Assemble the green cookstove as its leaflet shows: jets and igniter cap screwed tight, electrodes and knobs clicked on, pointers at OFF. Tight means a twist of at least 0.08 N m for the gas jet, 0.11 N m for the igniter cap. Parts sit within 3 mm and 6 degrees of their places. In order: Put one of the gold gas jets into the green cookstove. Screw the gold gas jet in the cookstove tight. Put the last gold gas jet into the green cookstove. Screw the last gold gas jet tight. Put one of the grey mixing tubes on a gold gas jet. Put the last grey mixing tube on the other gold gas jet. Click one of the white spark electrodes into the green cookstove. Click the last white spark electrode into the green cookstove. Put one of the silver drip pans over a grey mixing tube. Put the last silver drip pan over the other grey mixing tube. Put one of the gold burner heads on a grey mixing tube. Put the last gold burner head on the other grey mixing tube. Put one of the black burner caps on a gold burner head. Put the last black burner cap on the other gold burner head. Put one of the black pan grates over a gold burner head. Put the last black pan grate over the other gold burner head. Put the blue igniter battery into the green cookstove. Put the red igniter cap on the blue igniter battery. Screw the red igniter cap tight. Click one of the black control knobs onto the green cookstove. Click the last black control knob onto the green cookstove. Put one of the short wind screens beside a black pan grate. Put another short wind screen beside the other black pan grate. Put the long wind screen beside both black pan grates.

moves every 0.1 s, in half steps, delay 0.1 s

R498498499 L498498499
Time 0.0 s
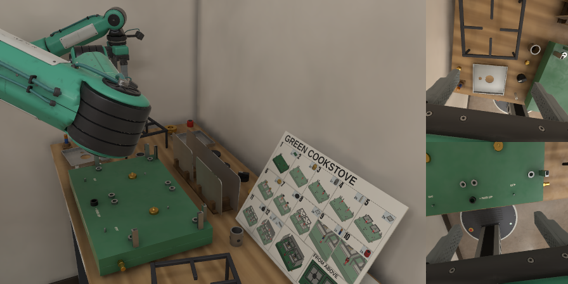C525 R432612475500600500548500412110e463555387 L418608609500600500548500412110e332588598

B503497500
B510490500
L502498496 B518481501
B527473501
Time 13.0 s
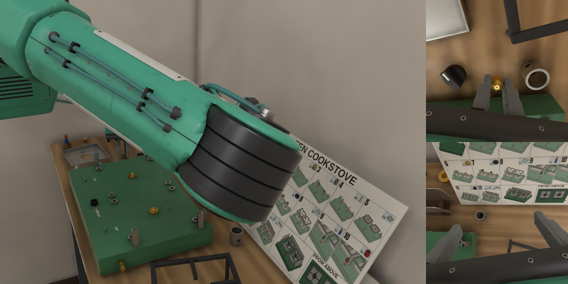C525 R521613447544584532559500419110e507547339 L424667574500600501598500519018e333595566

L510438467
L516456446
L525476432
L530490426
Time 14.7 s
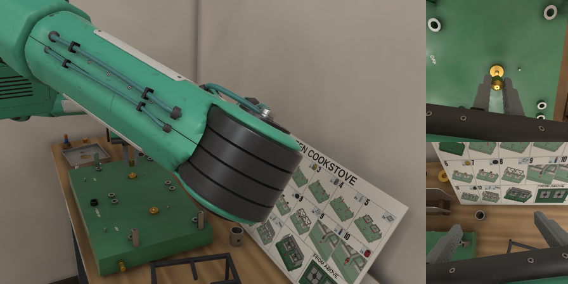C525 R521613447544584532559500419110e507547339 L440653532500600500598500518018e350610551

L498504499
L498516499
L496522498
L496524498
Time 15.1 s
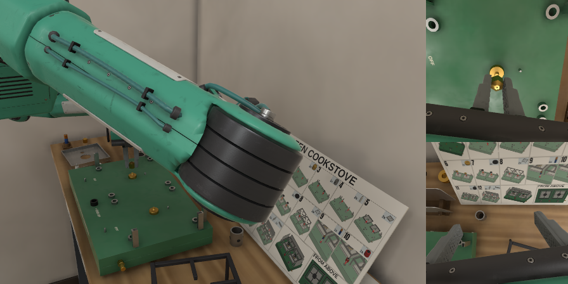C525 R521613447544584532559500419110e507547339 L440656532500600500598500518018e350610551

L498518499
L498508499500498500500
hold
hold
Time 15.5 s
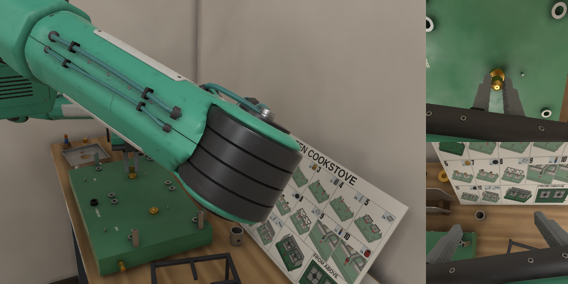C525 R521613447544584532559500419110e507547339 L440659531500600500598500519018e349611550

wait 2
L498502499
L498504499
L498504499
L498502499e501498507
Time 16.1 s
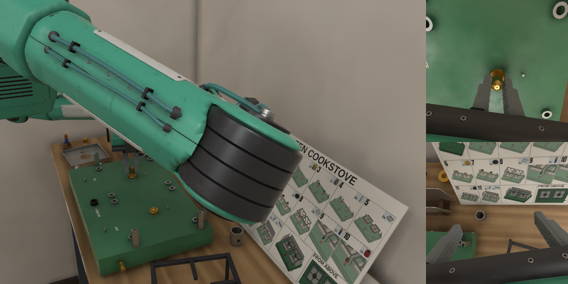C525 R521613447544584532559500419110e507547339 L440660531500600500598500519018e349611550

L497502501
L497504501
L497504501
L498504499
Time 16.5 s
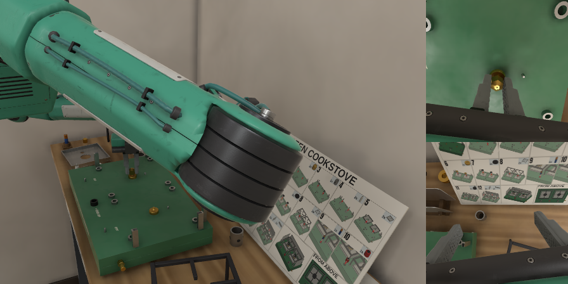C525 R521613447544584532559500419110e507547339 L440661531500600500598500519018e349611551

L498498499
hold
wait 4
L498498499500510500500
L498500499500530500500
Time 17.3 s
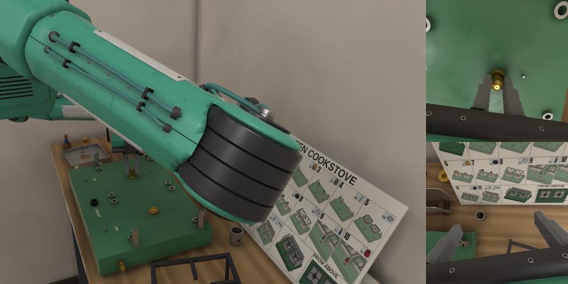C525 R521613447544584532559500419110e507547339 L440661531500600500598500518018e349611550

L498502499500548500500
L498504499500554500500
L498504499500554500500
L498502499500554500500
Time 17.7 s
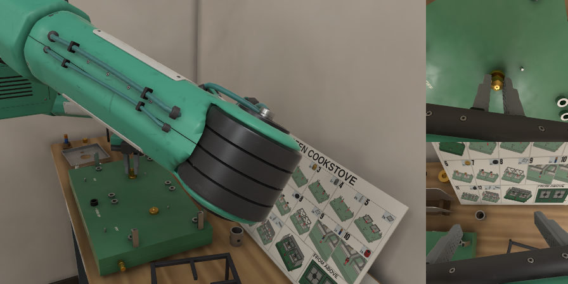C525 R521613447544584532559500419110e507547339 L440661531500600500598500482018e351608557

L498502499500554500500
L498502499500554500500
L498502499500556500500
L498502499500556500500
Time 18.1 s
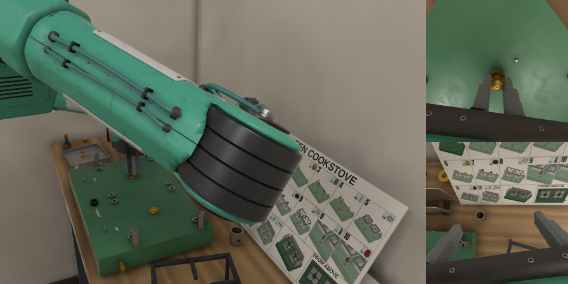C525 R521613447544584532559500419110e507547339 L440661531500600500583500444018e353604564

L498502499500554500500
L498502499500554500500
L498500499500554500500
L498502499500554500500
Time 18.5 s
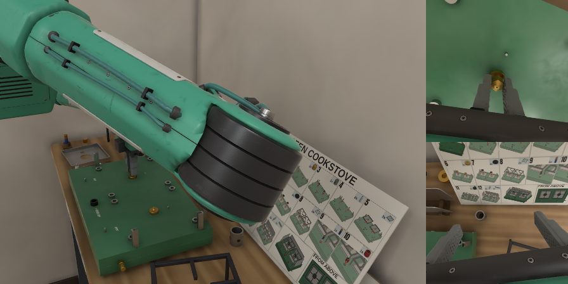C525 R521613447544584532559500419110e507547339 L440661531500600500553500415018e356600570

L498502499500554500500
L498502499500554500500
L498500499500556500500
L498500499500556500500
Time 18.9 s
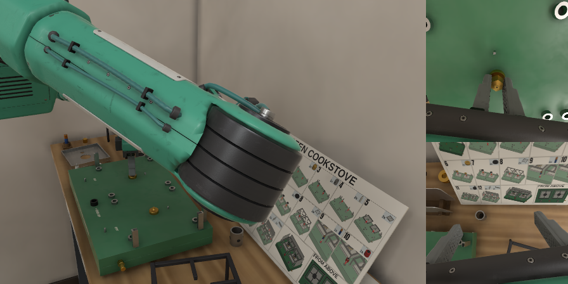C525 R521613447544584532559500419110e507547339 L440661531500600500514500401018e358596575

L498502499500554500500
L498502499500554500500
L498502499500554500500
L498500499500554500500
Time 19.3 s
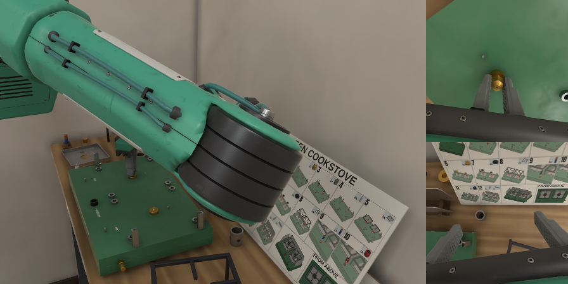C525 R521613447544584532559500419110e507547339 L440661531500600500472500404018e361592579

L498502499500554500500
L498502499500554500500
L498500499500554500500
L498500499500556500500
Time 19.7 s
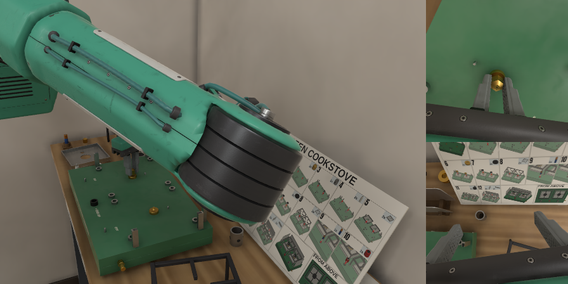C525 R521613447544584532559500419110e507547339 L440661531500600500436500423018e364589582

L498502499500556500500
L498502499500554500500
L498502499500554500500
L498500499500554500500
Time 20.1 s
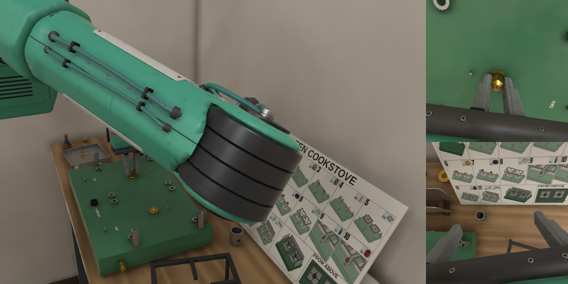C525 R521613447544584532559500419110e507547339 L440661531500600500410500457018e367585585

L498500499500554500500
L498502499500554500500
L498502499500554500500
L498500499500554500500
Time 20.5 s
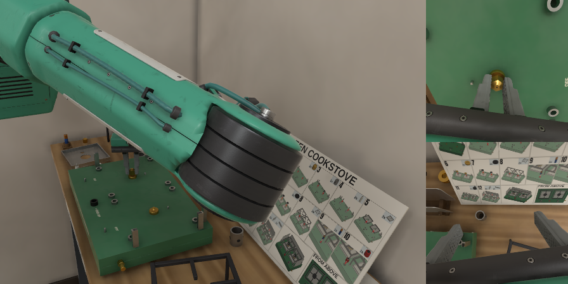C525 R521613447544584532559500419110e507547339 L440661531500600500400500497018e370582588

L498500499500554500500
L498502499500554500500
L498502499500554500500
L498502499500554500500
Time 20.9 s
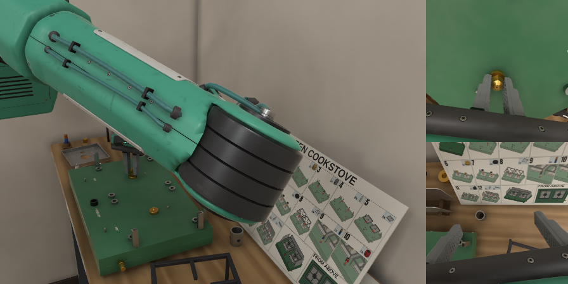C525 R521613447544584532559500419110e507547339 L440661531500600500407500538018e373579590

L498500499500554500500
L498500499500554500500
L498502499500554500500
L498502499500554500500
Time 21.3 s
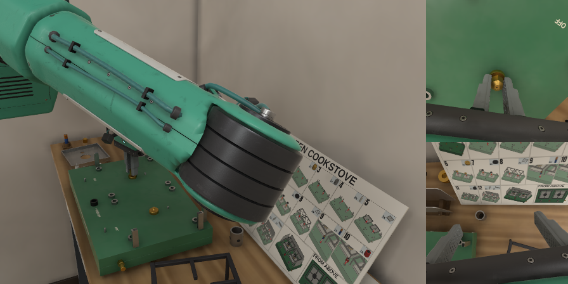C525 R521613447544584532559500419110e507547339 L440661531500600500431500572018e376576592

L498500499500554500500
L498500499500554500500
L498500499500554500500
L498502499500554500500
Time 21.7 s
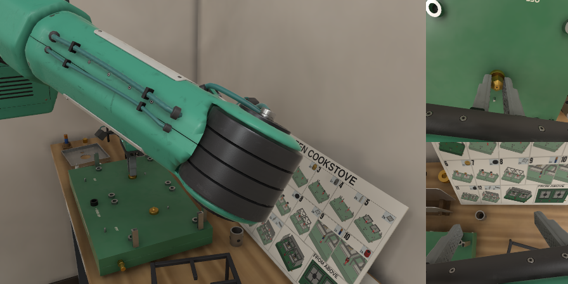C525 R521613447544584532559500419110e507547339 L440661531500600500466500594018e379573593

L498502499500554500500
L498500499500554500500
L498500499500554500500
L498502499500554500500
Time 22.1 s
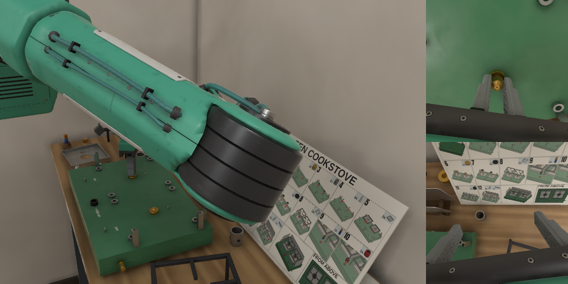C525 R521613447544584532559500419110e507547339 L440661531500600500508500600018e383570595

L498502499500544500500
L498502499500522500500
L498502499500506500500
hold
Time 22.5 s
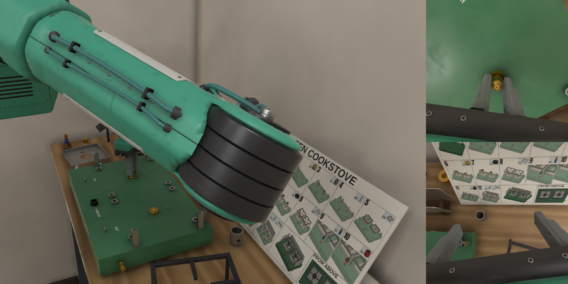C525 R521613447544584532559500419110e507547339 L440661531500600500533500594018e385567595

hold
L498502499498500499504
hold
hold
L498502499500498500500
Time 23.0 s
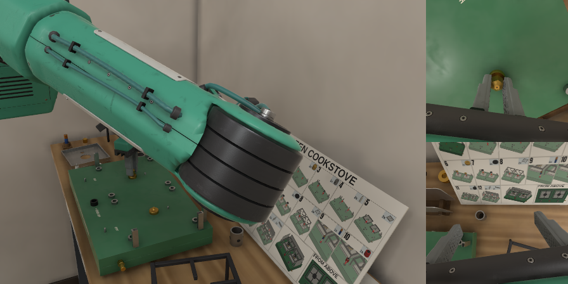C525 R521613447544584532559500419110e507547339 L440661531500600500534500594018e385567596

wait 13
L498502499500504500500
L498502499500516500500
L498502499500524500500
L498502499500528500500
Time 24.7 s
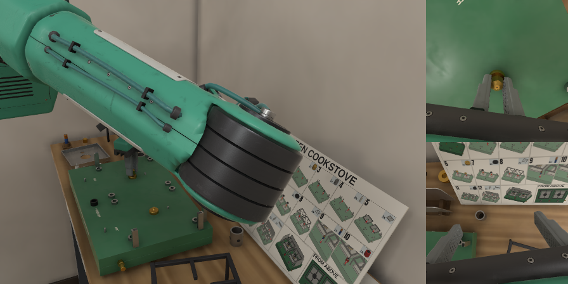C525 R521613447544584532559500419110e507547339 L440661531500600500539500592018e385567596

L498502499500530500500
L498502499500530500500
L498502499500530500500
L498502499500530500500
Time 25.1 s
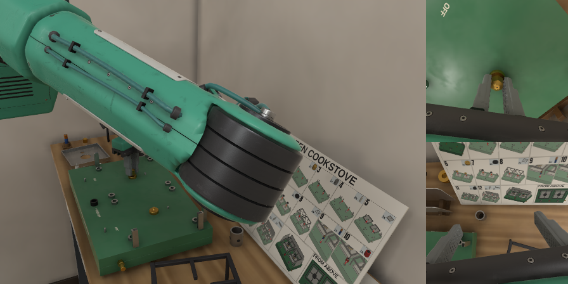C525 R521613447544584532559500419110e507547339 L440661531500600500559500581018e388565596

L498502499500530500500
L498502499500524500500
L498502499500512500500
hold
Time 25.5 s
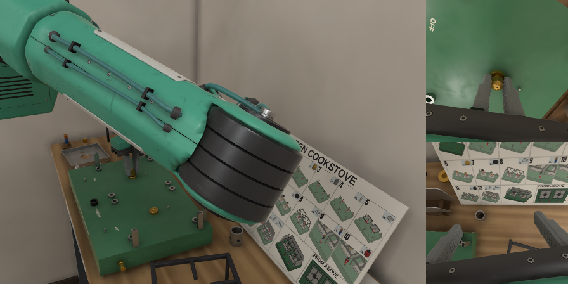C525 R521613447544584532559500419110e507547339 L440661531500600500575500566018e390563597

hold
L498498499500500500514
L498498499500500500511
hold
